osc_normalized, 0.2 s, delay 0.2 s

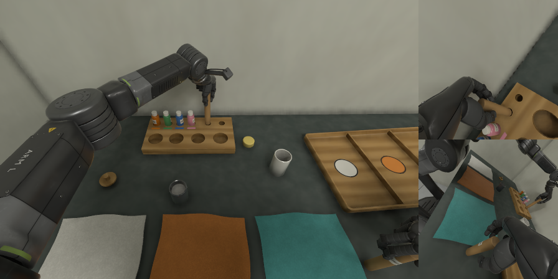R 195 -410 119, 1 0 -100, 31 95 0, 46, tips 15 16 124, 24 77 125, 6 77 126, -10 40 66, -22 39 59. L 690 39 152, -1 3 -100, -96 28 2, 16, tips 14 -29 124, 24 -59 125, 6 -61 125, -10 -43 56, -22 -42 51. Base. Head 3 46. Camera 88 1 592, 67 4 -74, 5 -100 0

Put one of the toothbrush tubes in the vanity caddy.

[0.000, 0.000, 0.000, 0.000, 0.000, 0.000, 0.05, 0.000, 0.000, 0.000, 0.000, 0.000, 0.000, 0.000, 0.000, 0.000, 0.000, 0.000, 0.000, 0.000, 0.000, 0.000, -0.004, -0.002, -0.015, 0.000, 0.000, 0.000, 0.98, 0.000, 0.000, 0.000, 0.000, 0.000, 0.000, 0.000, 0.000, 0.000, 0.000, 0.000, 0.000, 0.000, 0.000, 0.000, 0.000, 0.000, 0.000, 0.000, 0.000]
